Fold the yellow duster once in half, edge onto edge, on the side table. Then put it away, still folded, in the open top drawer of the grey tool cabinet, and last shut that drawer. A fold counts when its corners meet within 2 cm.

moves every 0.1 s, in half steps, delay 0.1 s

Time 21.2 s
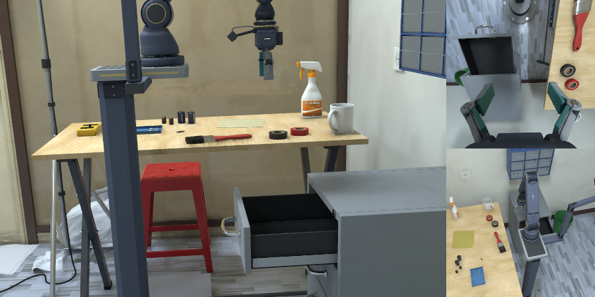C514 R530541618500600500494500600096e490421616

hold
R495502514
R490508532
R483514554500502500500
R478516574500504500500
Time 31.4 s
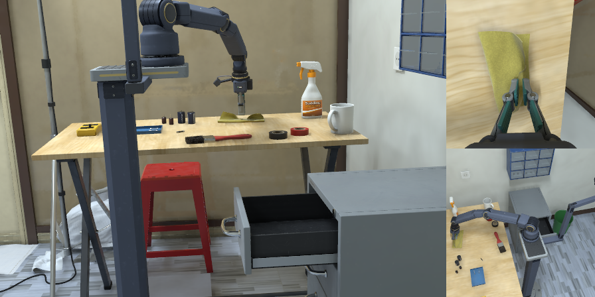C514 R515587762502598518509481598007e495500686

R492472517508498500504
R482450509504496499500
R475446500499484498508
R472464495495464497500
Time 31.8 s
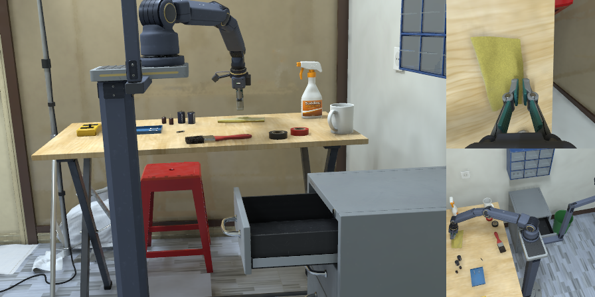C514 R513581765503597524508476597007e495493686

R473482493492450494511
R473492493492446494500
R475498492492446494503
R477500492492446494500
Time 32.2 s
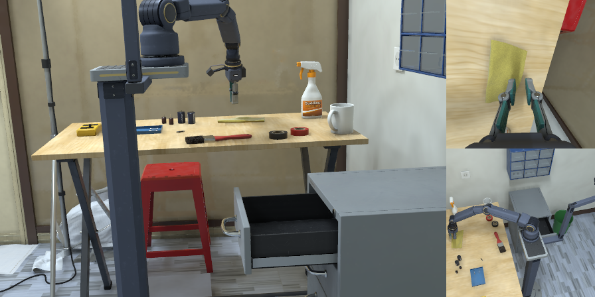C514 R507575764499598520474480595018e495488686

R477498492490444494503
R476498494492444494500e495514503
R477500492492446494503
R479500491492446494500
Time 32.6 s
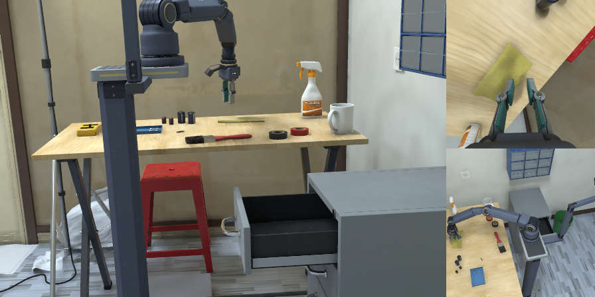C514 R502575762497599513436488576024e494490687

R475498492492446494503
R477498492492446494500
R478498494493446496503
R480500493493450496500
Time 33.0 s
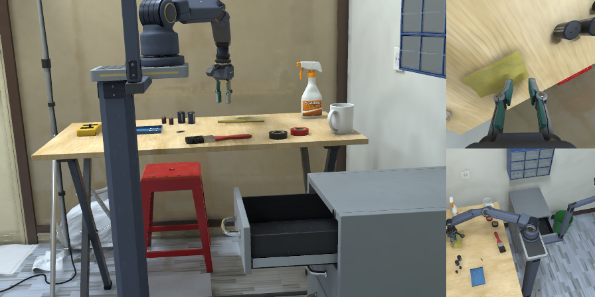C514 R497575761498600506410495544030e491490688

R482500494493458496500
R486498495495468495500
R493500496497480497500
R498500499
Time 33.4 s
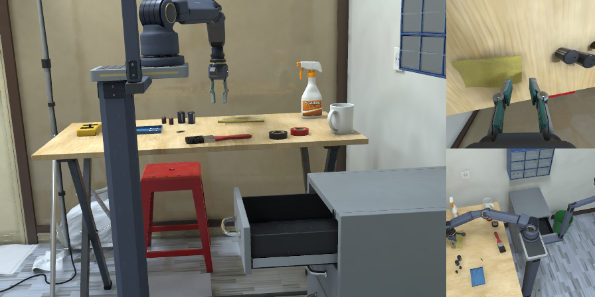C514 R493574759500600500401500513033e489491690

R498500501500500500504
R500500500
hold
hold
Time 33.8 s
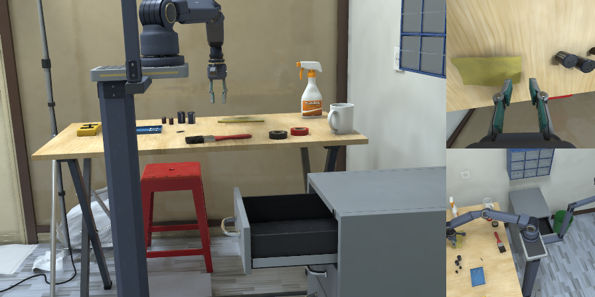C514 R493574759501600500400501509033e488490690

R500500500500500500504
R500500500500500500503
R500500500500500500497
hold
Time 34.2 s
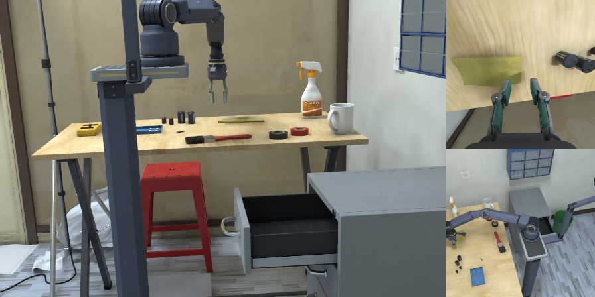C514 R493574759501600500400501509037e488490690

hold
hold
R502518501501500498500
R504540501501500496500e499532502
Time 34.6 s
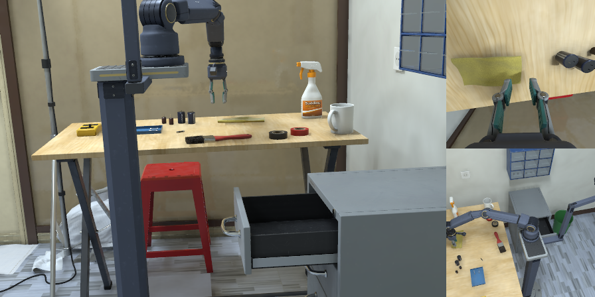C514 R493574759501600500400501509034e488490690

R504558501500500494500e496550501
R505564503503500495500
R501556502
R500540500
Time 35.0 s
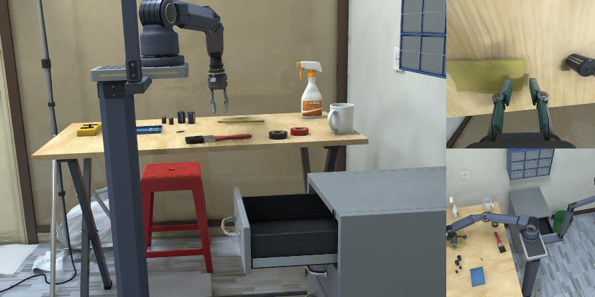C514 R494586759504600501401504509034e487500690

R500522500
hold
hold
hold
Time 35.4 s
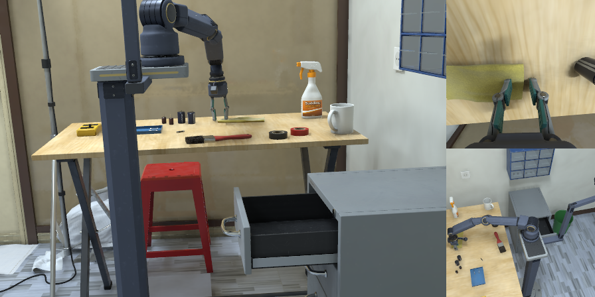C514 R494592759504600501401504509034e485505690

R501500502
R501504502
R500508500
R499508498
R500508500
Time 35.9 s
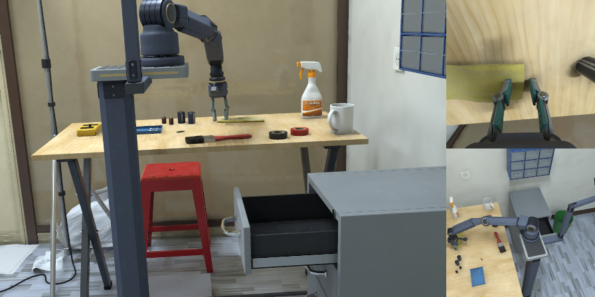C514 R494592760504600502401504509034e484506690

R500508500
R500500500
hold
hold
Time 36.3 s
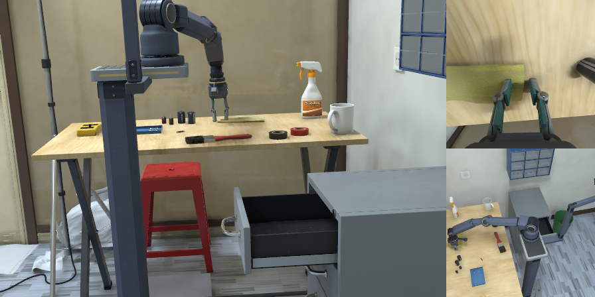C514 R494593760504600501401504509034e484506690

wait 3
R500502500
R500504500499502498494
R502504499
R506504500500500500489
